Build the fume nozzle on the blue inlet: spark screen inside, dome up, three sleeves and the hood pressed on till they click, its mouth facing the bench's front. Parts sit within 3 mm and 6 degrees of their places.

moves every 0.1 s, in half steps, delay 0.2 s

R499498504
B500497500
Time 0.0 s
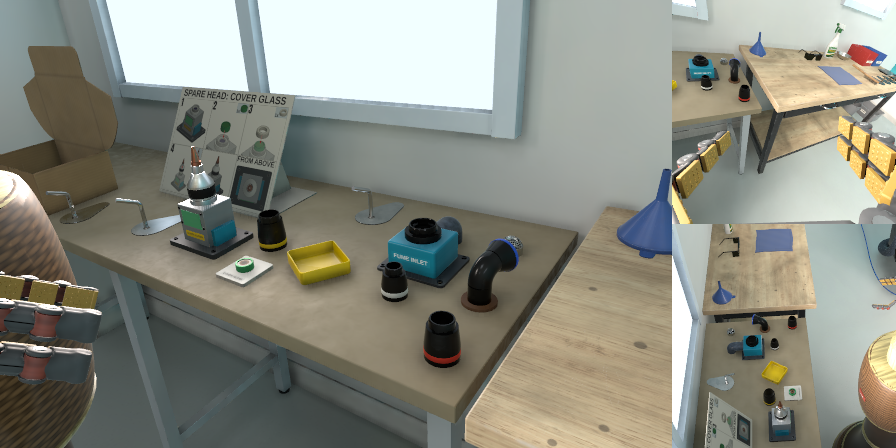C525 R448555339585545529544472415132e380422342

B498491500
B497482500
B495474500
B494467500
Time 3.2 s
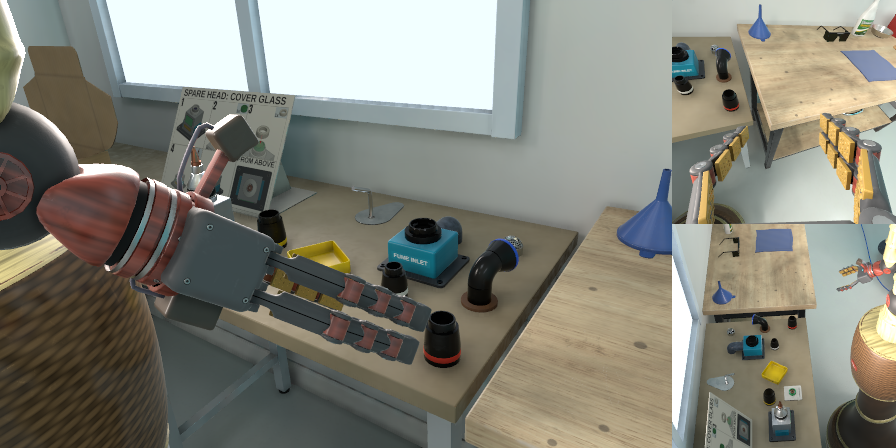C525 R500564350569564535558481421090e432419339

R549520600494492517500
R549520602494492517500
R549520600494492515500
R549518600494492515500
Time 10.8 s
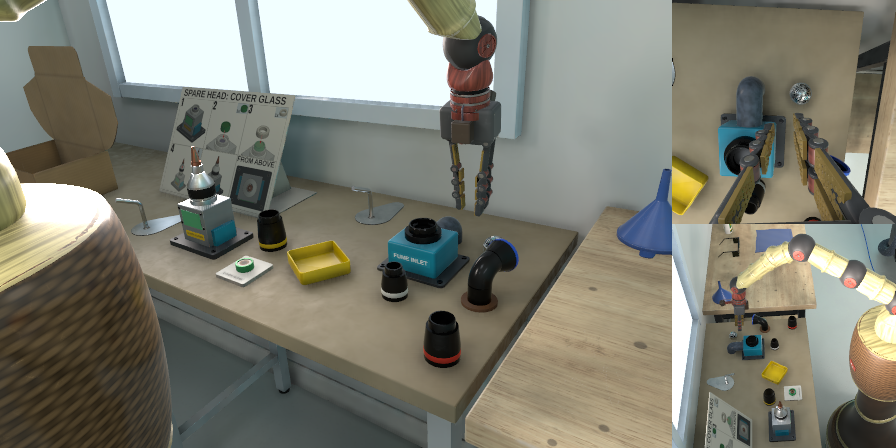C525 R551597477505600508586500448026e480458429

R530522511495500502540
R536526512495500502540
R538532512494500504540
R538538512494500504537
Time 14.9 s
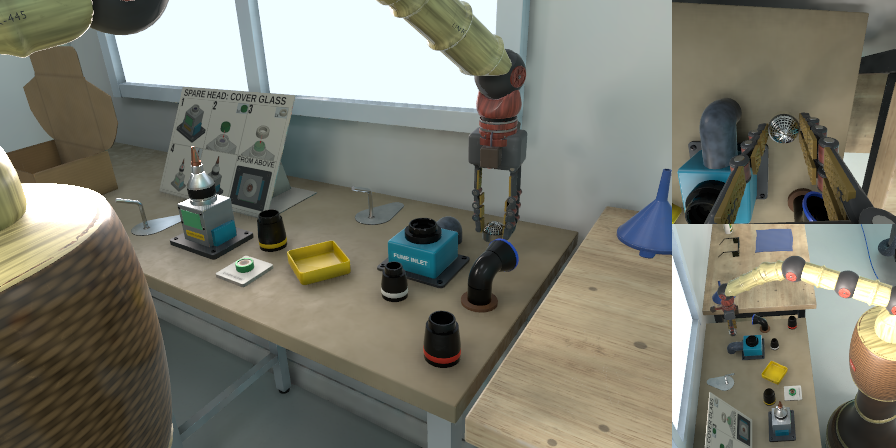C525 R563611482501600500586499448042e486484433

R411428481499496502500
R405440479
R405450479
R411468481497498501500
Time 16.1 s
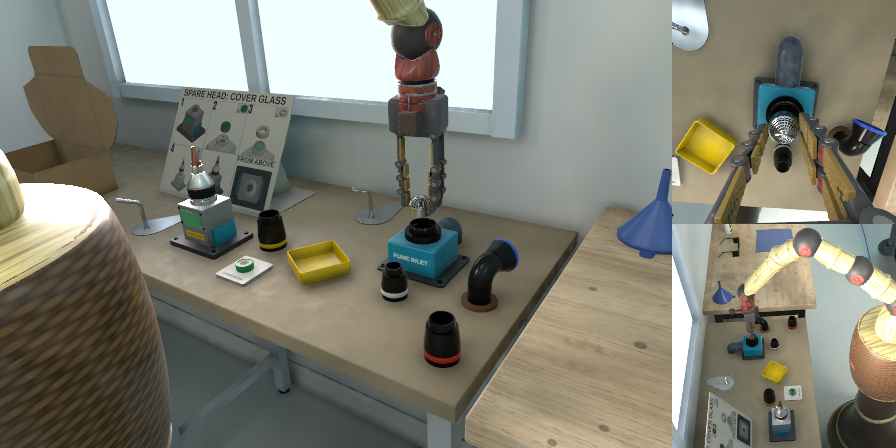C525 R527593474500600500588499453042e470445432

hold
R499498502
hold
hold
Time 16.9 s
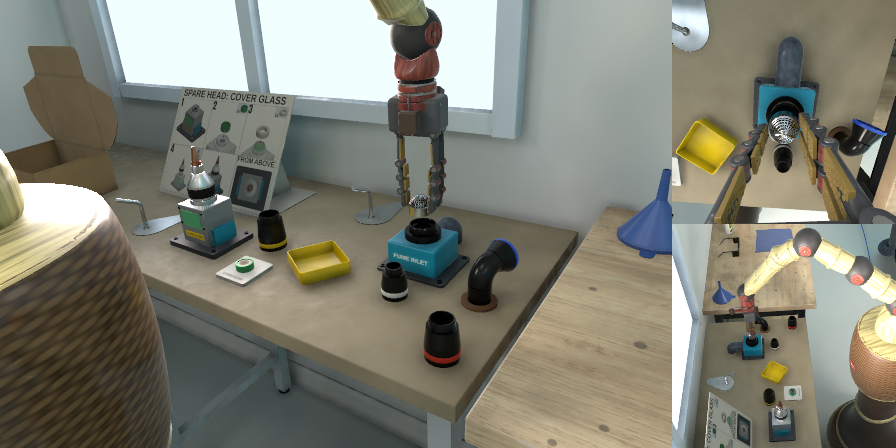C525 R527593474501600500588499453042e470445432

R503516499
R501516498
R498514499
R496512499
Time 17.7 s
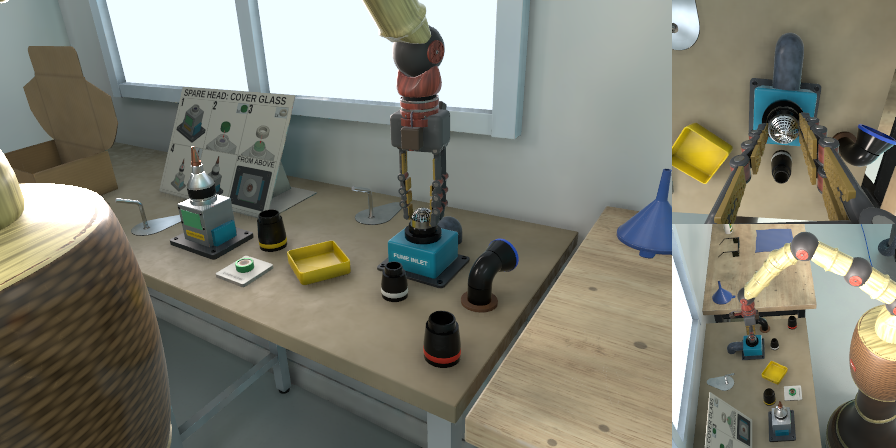C525 R528600474501600500588499453042e472450433

hold
R496502499500500500526
hold
hold
hold
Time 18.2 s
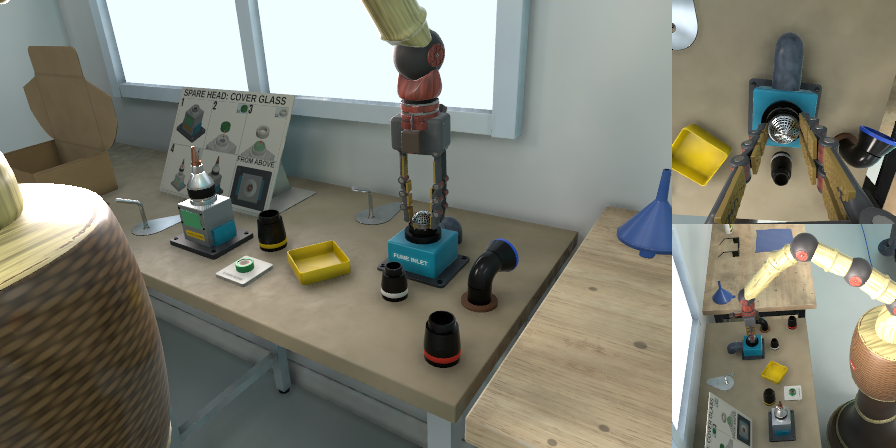C525 R528601474501600500588499453042e473451433

hold
hold
hold
hold
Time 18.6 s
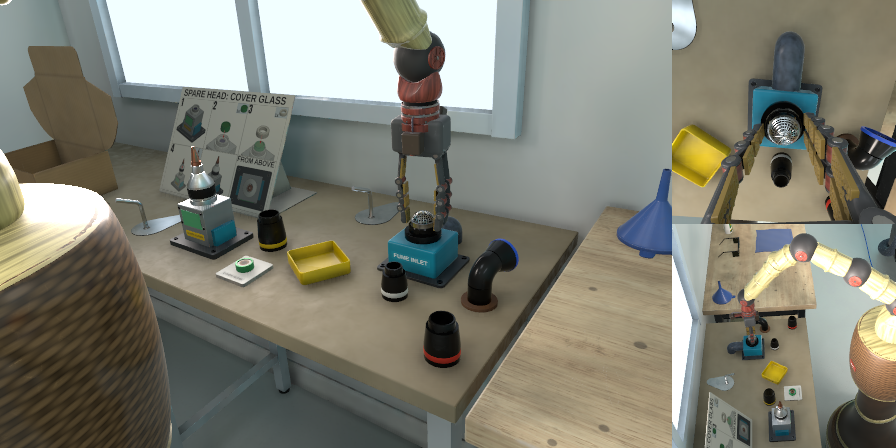C525 R528602474500600500588500452059e473451433

R496486499
R496468499
R486452503503498499500
R467446509505496498500
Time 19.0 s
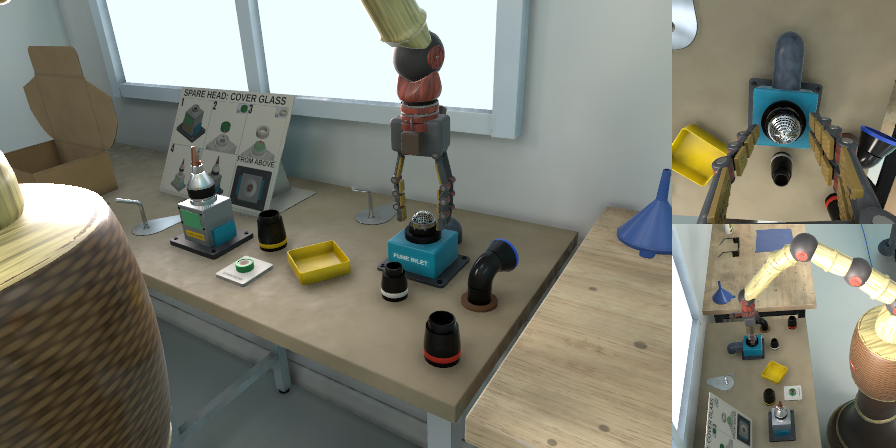C525 R528601474500600500588500452068e472451433

R442456516508490495522
R419472527514484492500
R404488532517482494500
R399494534522480493500
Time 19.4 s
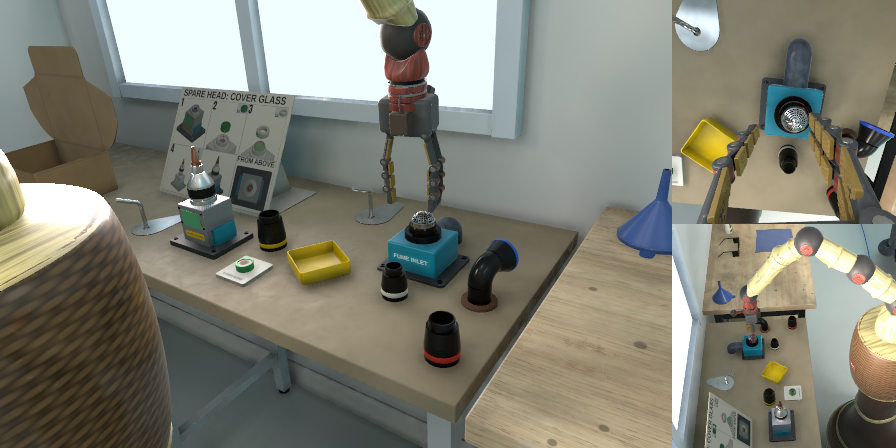C525 R522592476503600504590499456068e466441432

R404496532522480493500
R413496527519482495500
R420496525516484498500
R424496525516486498500
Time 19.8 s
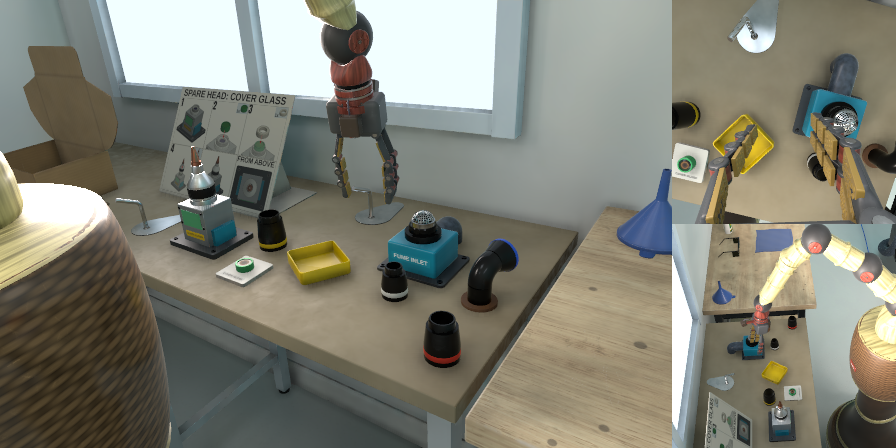C525 R502590483507598518595499469076e456432433

R426496525518486498500
R424496525518484498500
R417496526520482499500
R409498530520482497500
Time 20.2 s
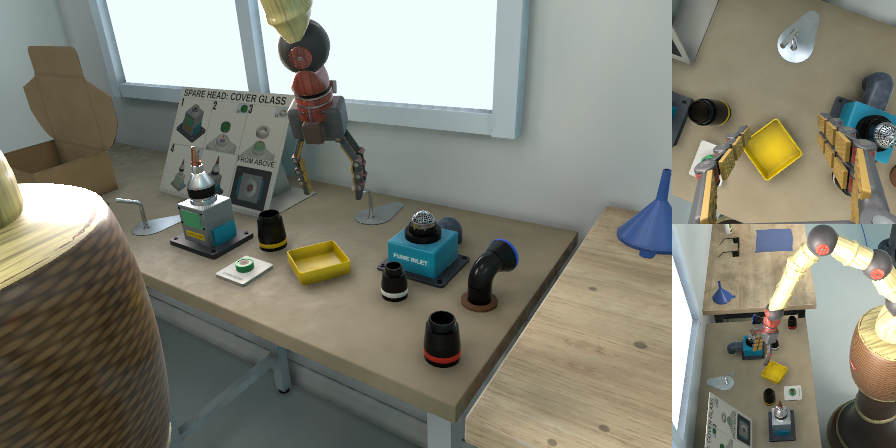C525 R486590489507595530598499479090e448430433

R405500534522482498500e446528486
R403504536522480500500
R416512534519482501500
R430514533517486500500
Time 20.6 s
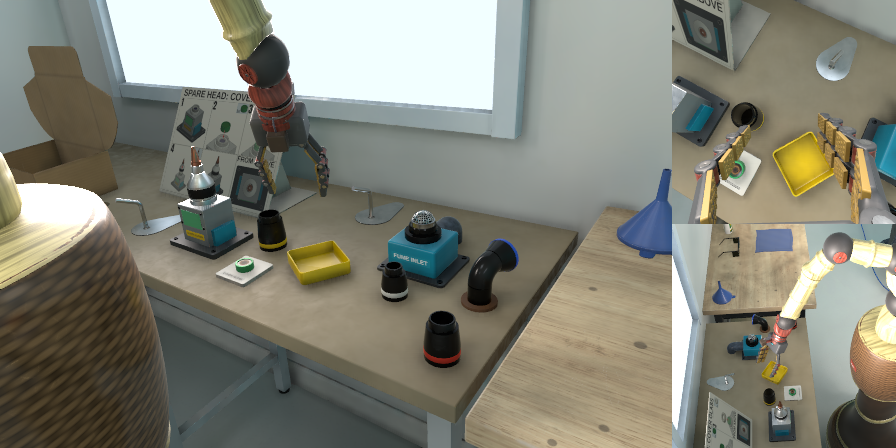C525 R468590495504590543600499491090e435435427

R453522527
R475528520
R491520512504500501500
hold
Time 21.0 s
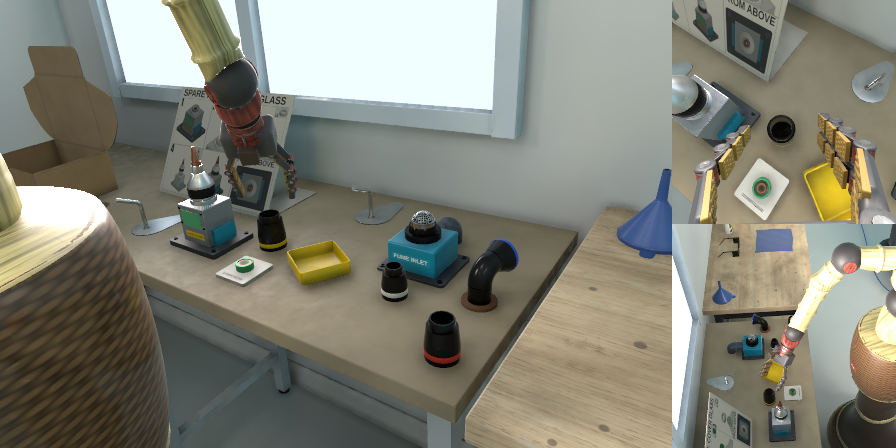C525 R453594502500585552600499501090e426442425

R501496498
hold
hold
hold
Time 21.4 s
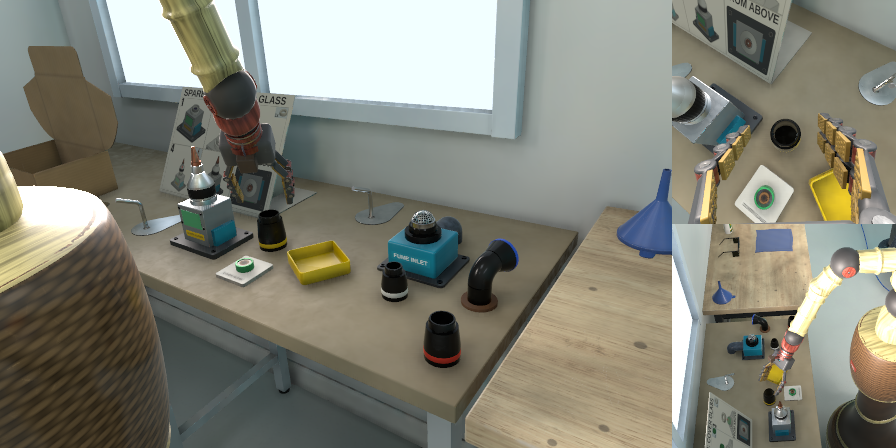C525 R452597504500585553600500501090e426445426

hold
R503498499
hold
hold
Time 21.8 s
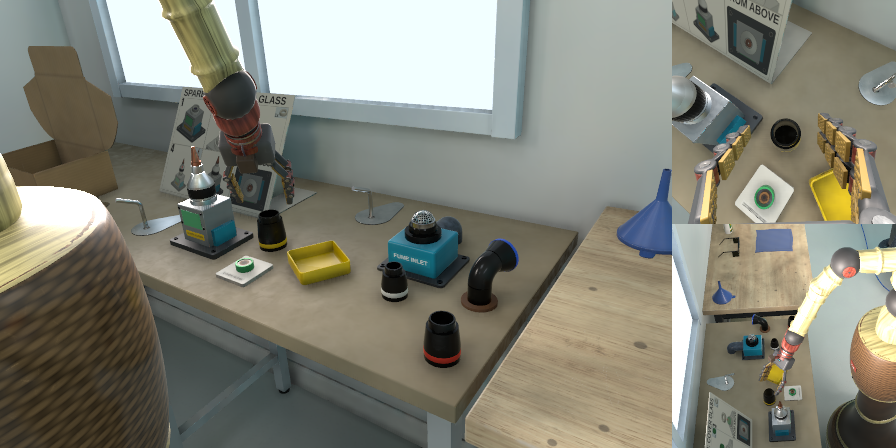C525 R452597504500585553600500501090e426445426

hold
R499512497
R500528500
R500542500
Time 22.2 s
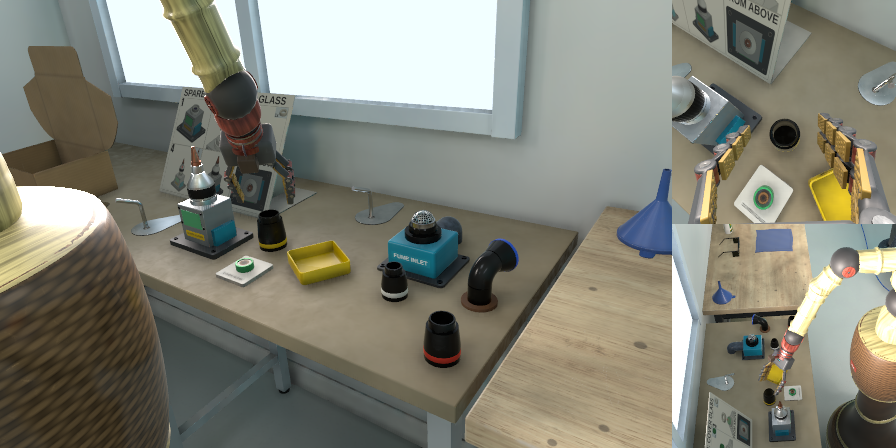C525 R453598504500584553600500501090e426445426

R502544501
R499546497
R499544497
R501538498
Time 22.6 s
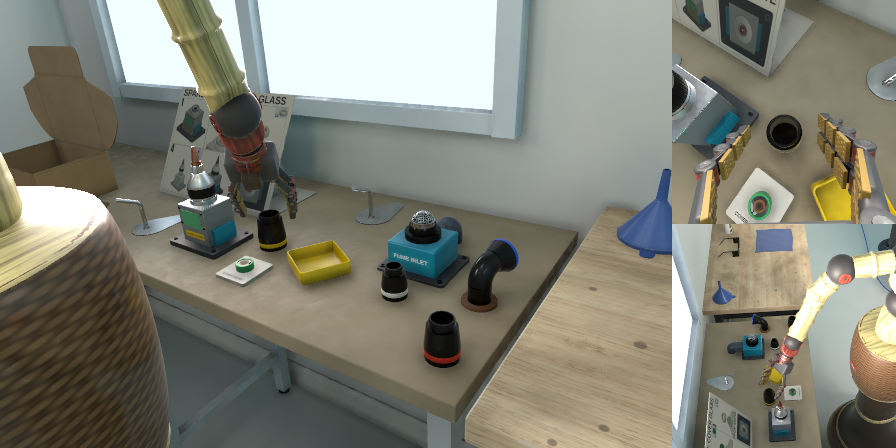C525 R453607504499585553600500501090e428452429

R501534498
R501526498
R500520496
R499508497
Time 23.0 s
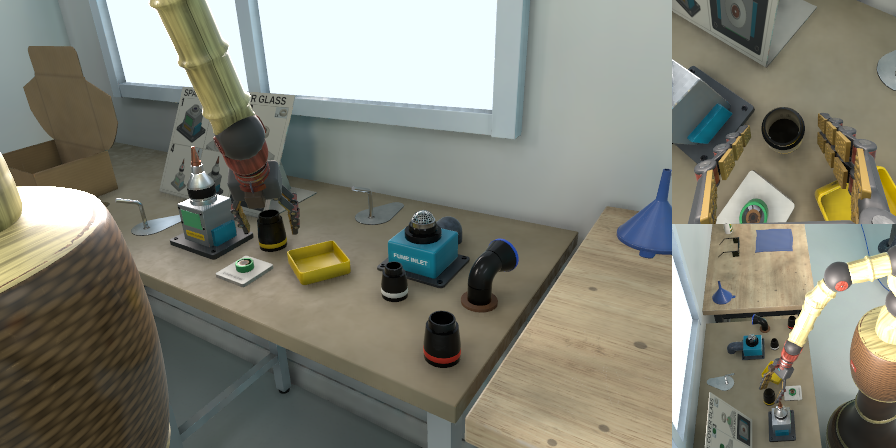C525 R453616504499585553600500501090e429461431

R499502497
hold
hold
hold
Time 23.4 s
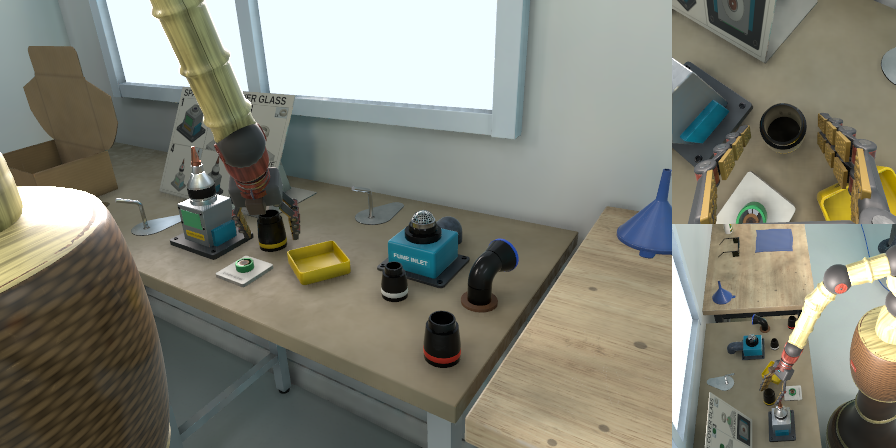C525 R453618504500585553600500501090e429464431

hold
R499496497500500500460
R499496497500500500460
R501496498500500500460
hold
R499498497500500500460
R499498497500500500460
hold
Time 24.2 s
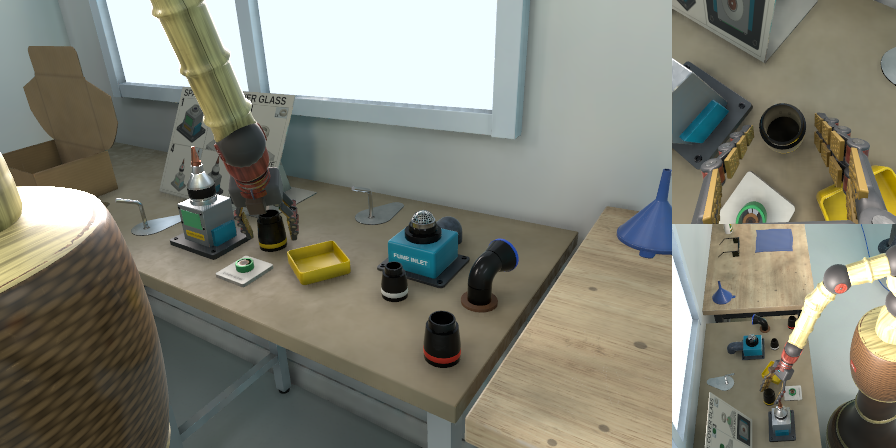C525 R453618504500585553600500501078e429463431

hold
hold
hold
hold
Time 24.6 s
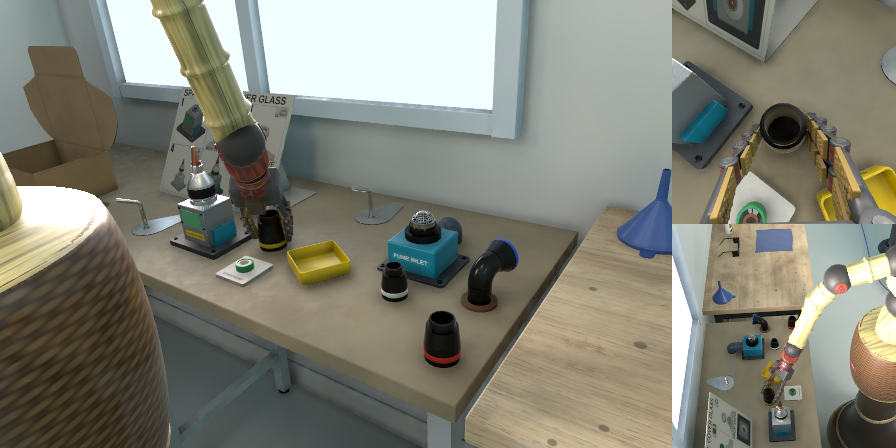C525 R453618504500585553600500501059e429464431

hold
R501488498
R501472496
R512456492
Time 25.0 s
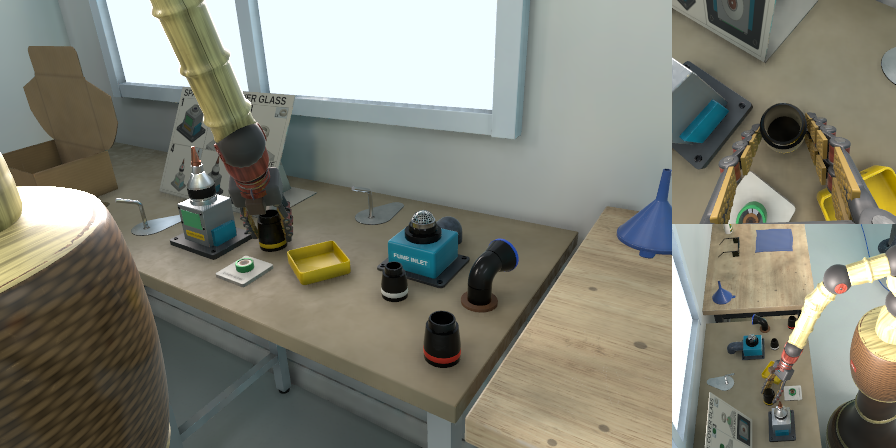C525 R453618504500585553600500501058e429464431

R527446485500504500500
R550442476500508500500
R572442470500514500500
R586444465499518502500
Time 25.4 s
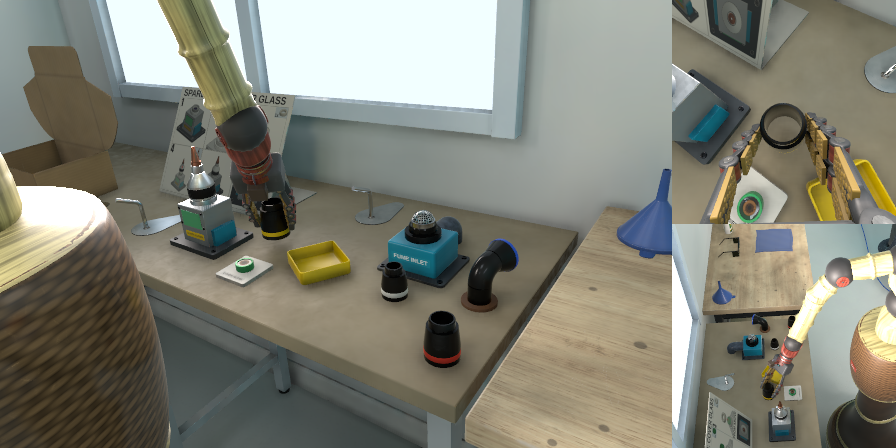C525 R457609502501585553600499499058e430457429

R594448461500520500500
R597450458500520500500
R598452456500520500500
R598452456498522499500
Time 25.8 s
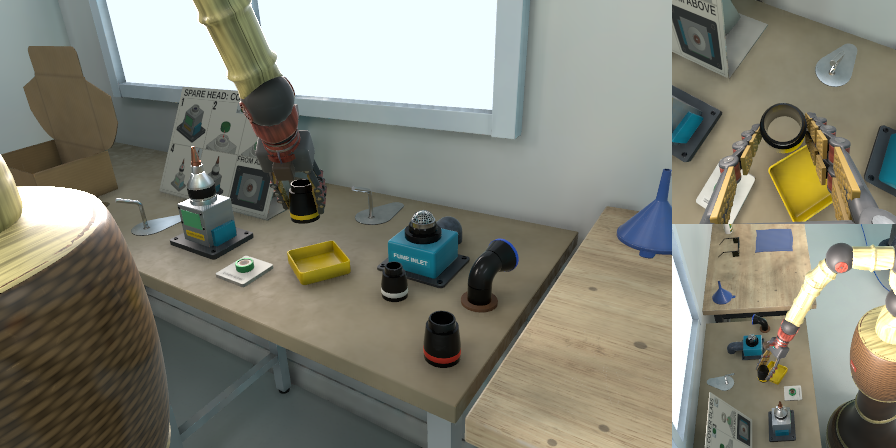C525 R475598495507584553599500486058e436447423

R598454456498522499500
R598454456501520498500
R597454458501520498500
R596458457498522499500
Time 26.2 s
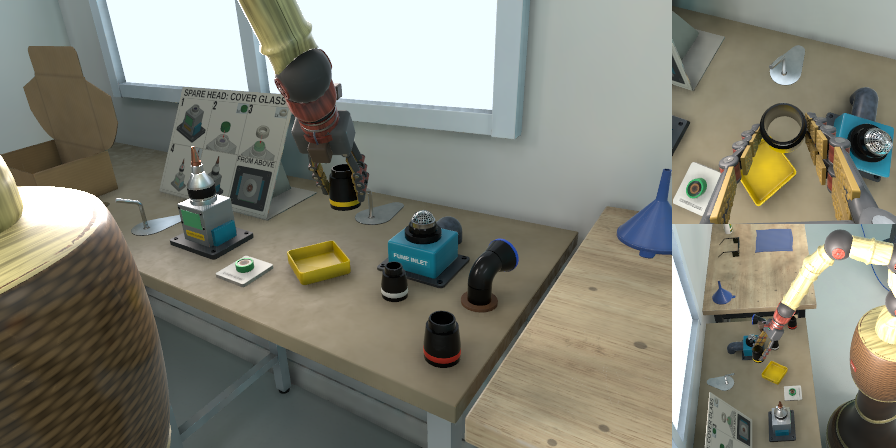C525 R495589486515585551596500472058e443440417

R597462458498522499500
R590472460500518500500
R580484464501516498500
R559502474499512497500
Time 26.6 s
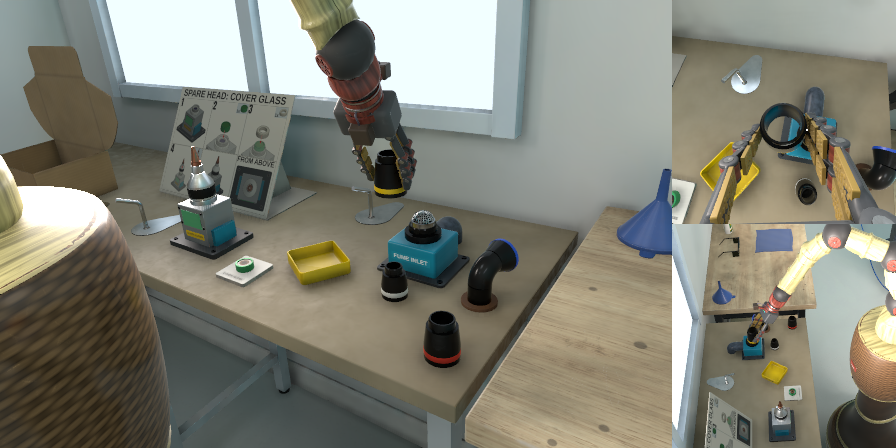C525 R516581477522585548591500458058e451435413

R532520484
R509524493
R499512497
hold
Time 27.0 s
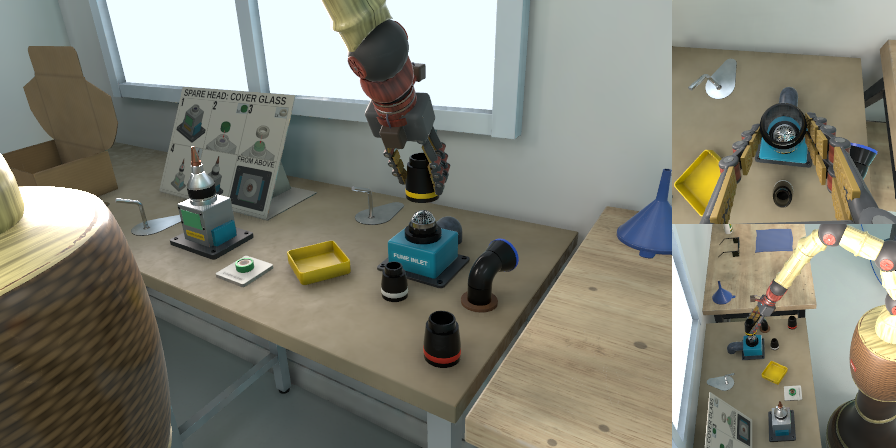C525 R527584472525585546588500452058e458436411

hold
R498496499
R498502499
R497510501
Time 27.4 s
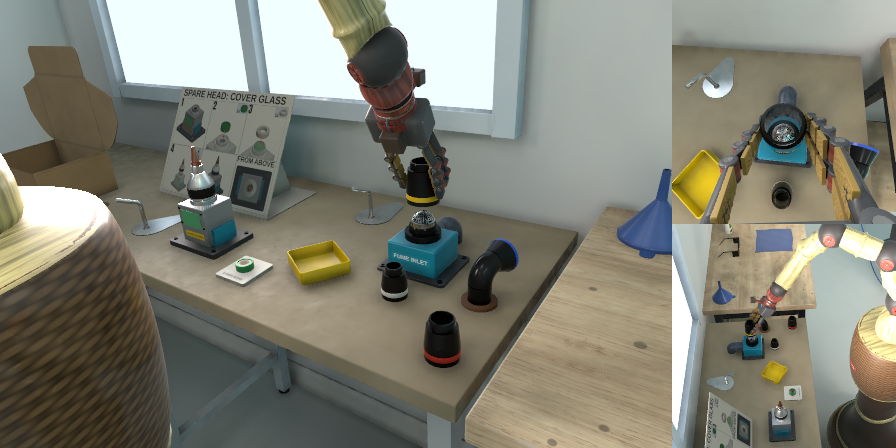C525 R527585472526585546588499452058e458438411

R496518500
R494520500
R494522500
R496522499
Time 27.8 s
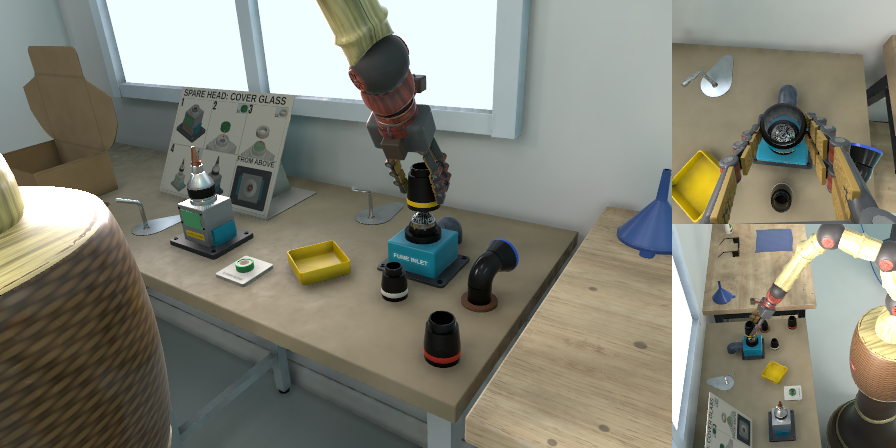C525 R528588473526585546588500452058e459440412

R494524498
R496522499
R496520499
R498518499
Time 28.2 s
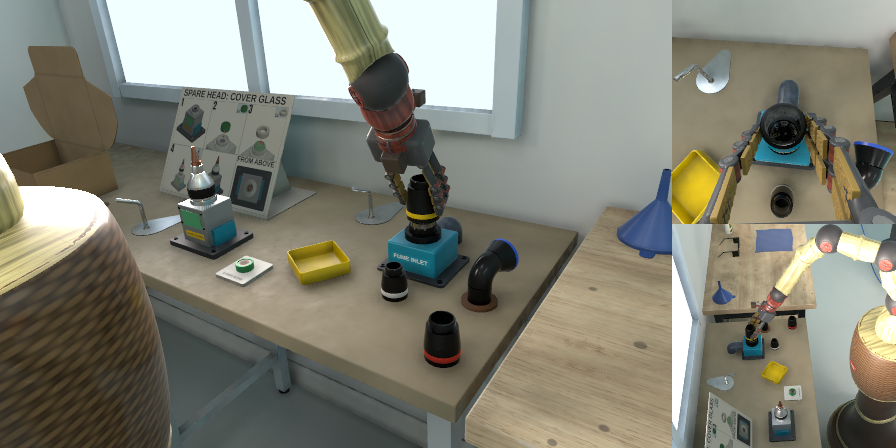C525 R527593473526585546588500452058e460445412

R496518499
R498516499
R497516497
R499514497
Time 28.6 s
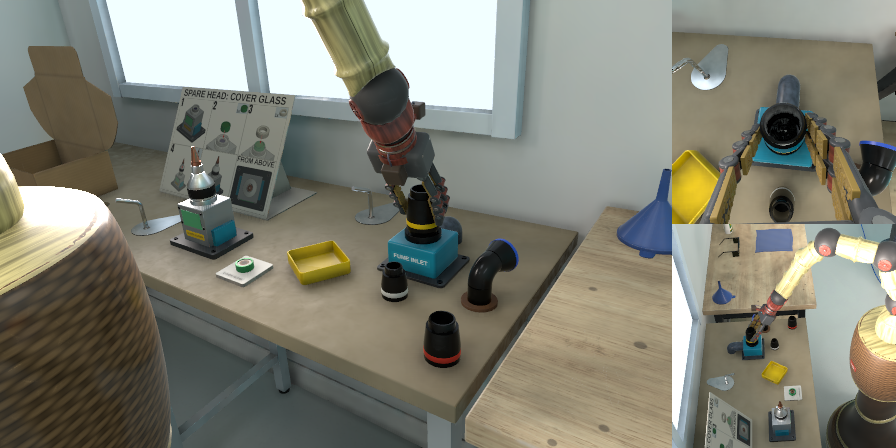C525 R527598473526585546588500452058e461449413

R497516497
R496522499
R496526499
hold
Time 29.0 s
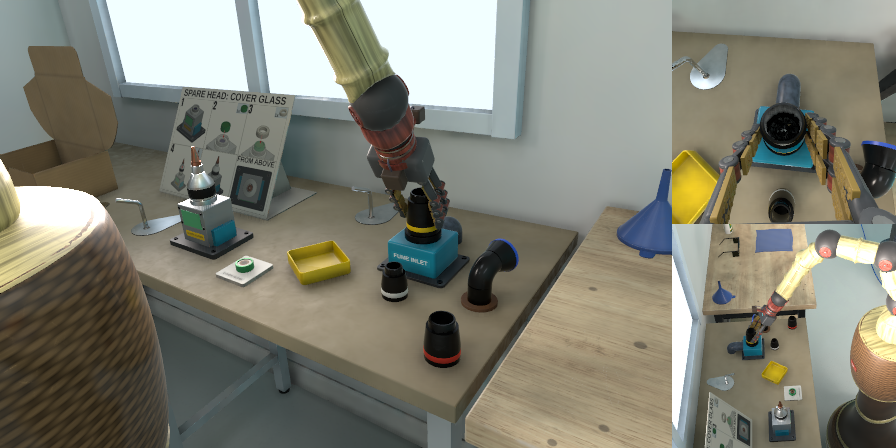C525 R527599473526584547588500452058e462452413

R499522497
hold
hold
R497508497
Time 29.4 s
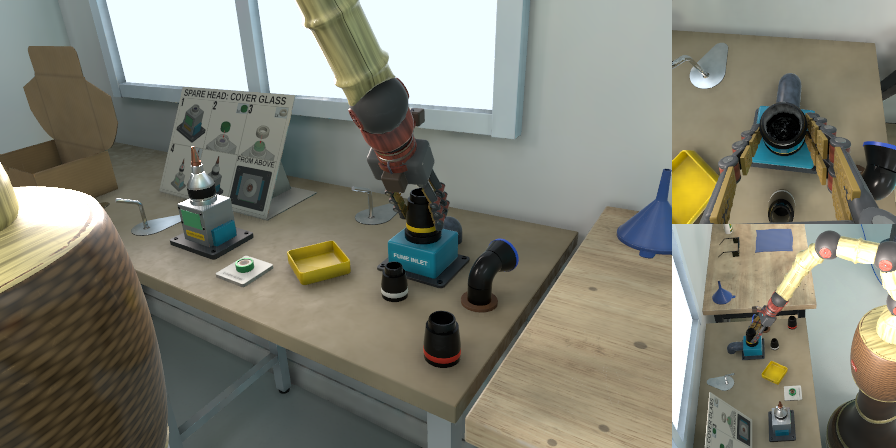C525 R527600473526584548588500453059e462453413

R498500499
R498494499
R499490497
R499488497
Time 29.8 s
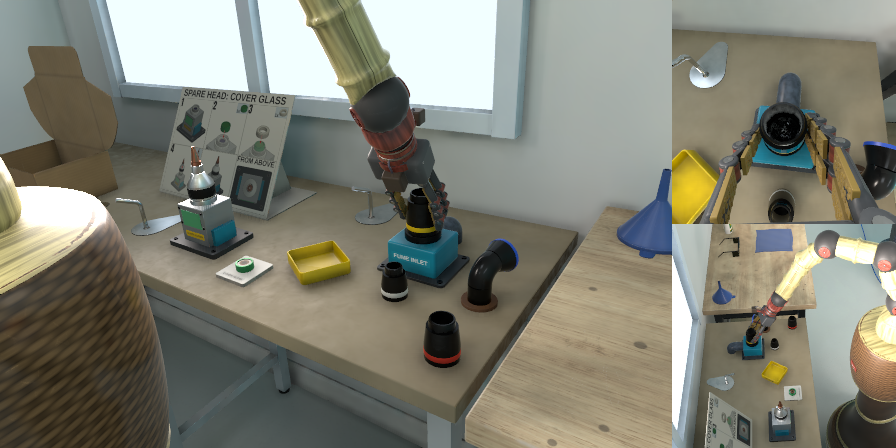C525 R527600473525585547588500453058e462452413

hold
hold
R498488499501502498526
hold
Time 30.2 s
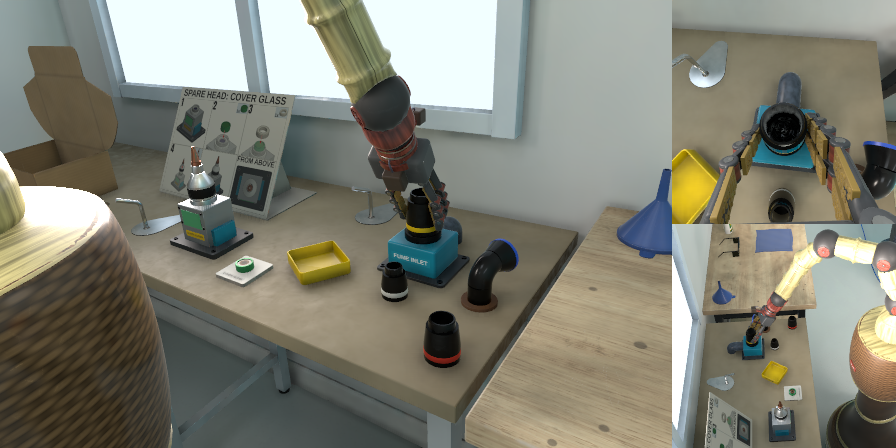C525 R527600473525585547588500453058e462451413

hold
R497492497500502500500
hold
R496500499
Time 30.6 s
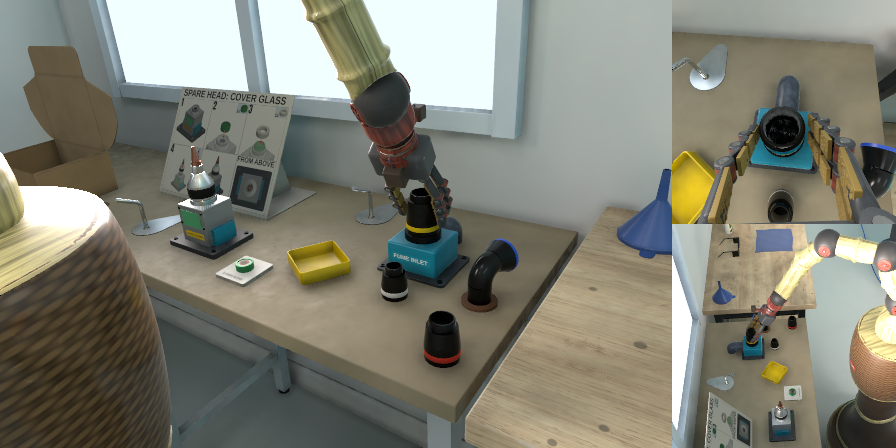C525 R527599473526584547588499452069e461450413

hold
hold
R493486495
R490468488
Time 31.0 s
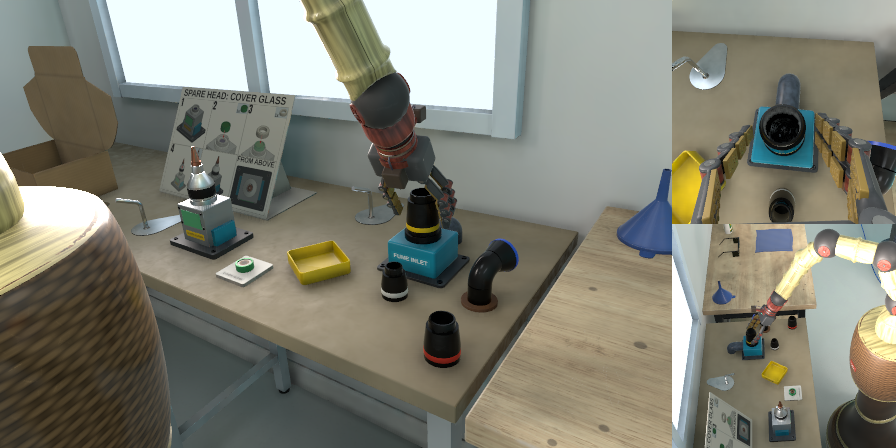C525 R527599473526585547588500452084e462451413

R488448480
R485432473
R483428461500504500500
R483432444500510500500
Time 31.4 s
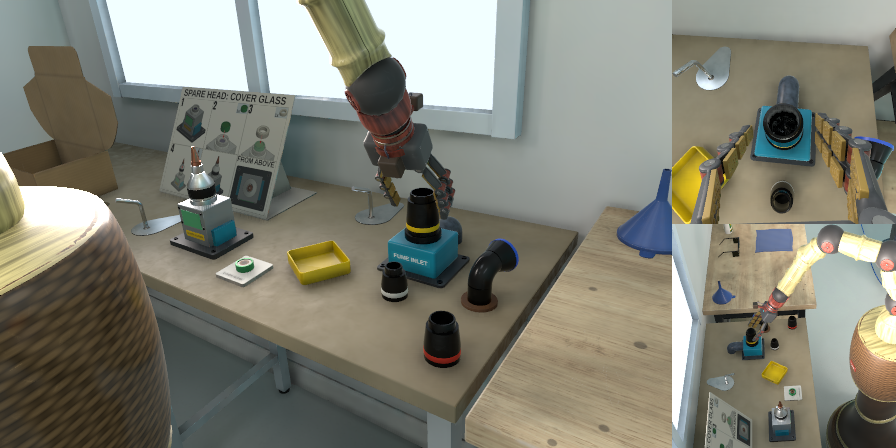C525 R526592470526585547588500452084e459445411

R484454423499516502500
R490486402499518502500
R493512390499518502500
R494522388499520502500
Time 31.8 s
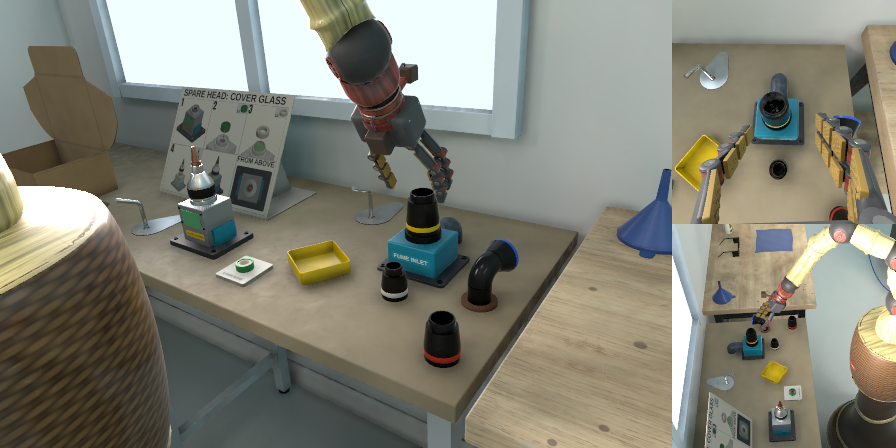C525 R523580457530585544583500445084e452434403

R493522390500520500500
R493524390498520499500
R493526390498520499500
R493528390497520501500
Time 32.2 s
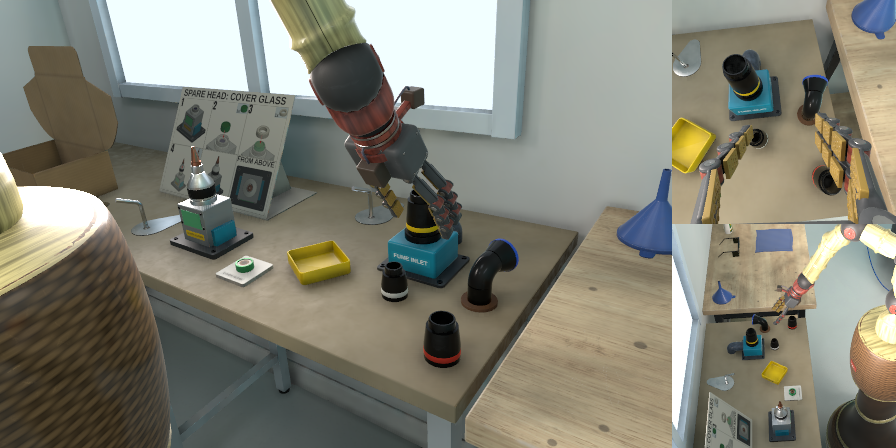C525 R522585434535584541575501434084e448435392

R496530400497518501500
R501534415498516499500
R504538439498510499500
R506540468498506499500
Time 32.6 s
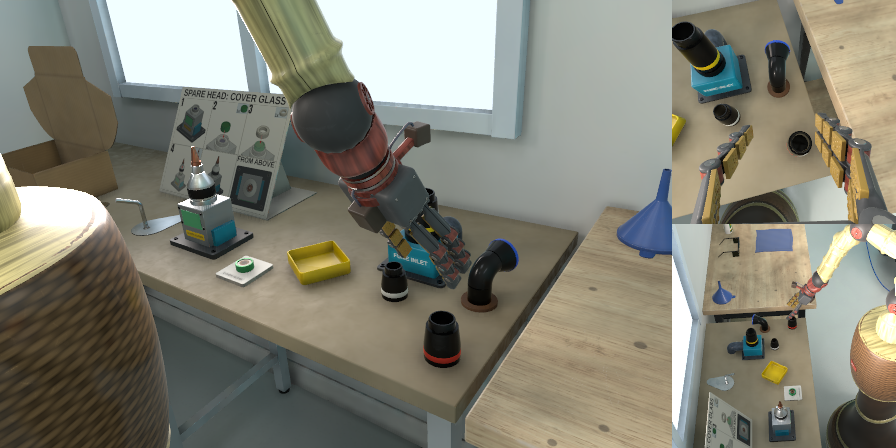C525 R521592413540585535566501425084e446439382

R506530490
R501514496
hold
R496494499
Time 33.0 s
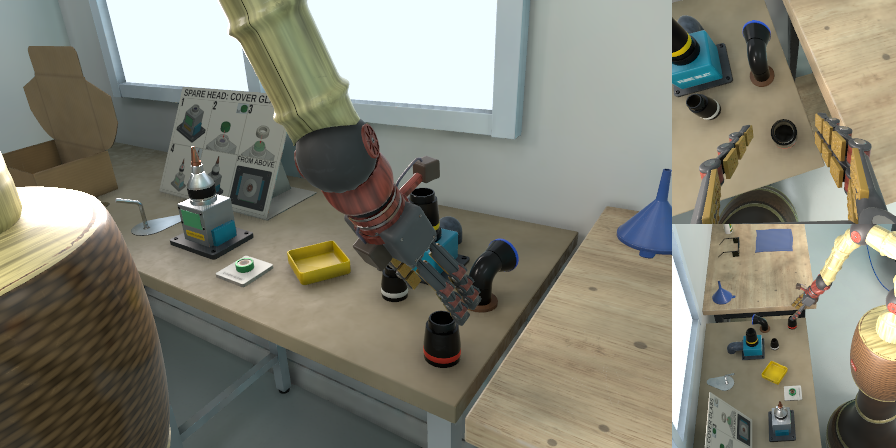C525 R523599407541585533563500422084e449446379

hold
hold
hold
hold
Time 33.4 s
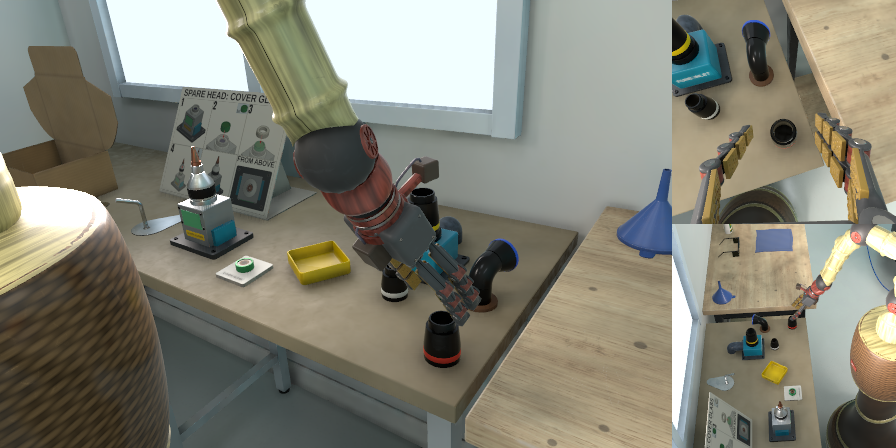C525 R523599407541585533563500422084e448446379

R496496499
hold
hold
hold
R497512501
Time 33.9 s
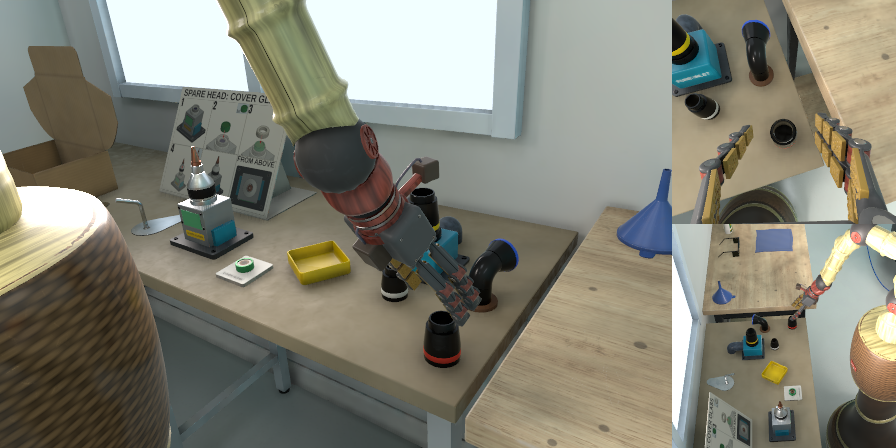C525 R523599407541585533563500422084e448446379

R499526504
R500538504
R503540503
R499542502
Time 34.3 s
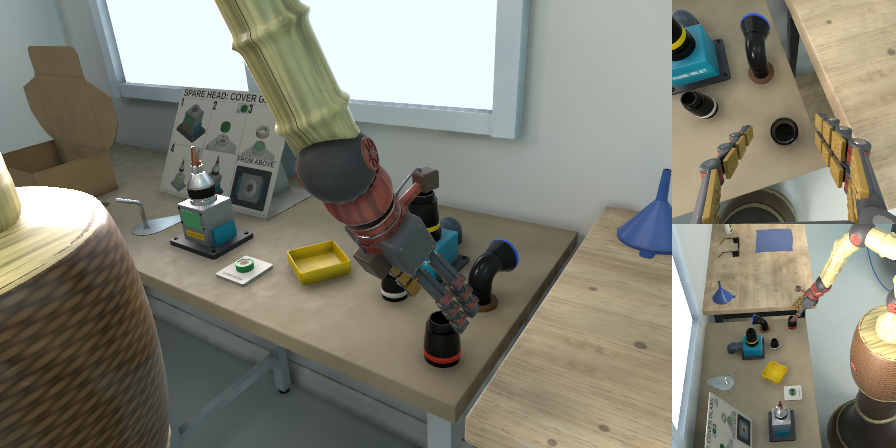C525 R523603407541585533563500422084e449449380

R498540499
R496536499e524532505
R496530499e528524504
R500522500
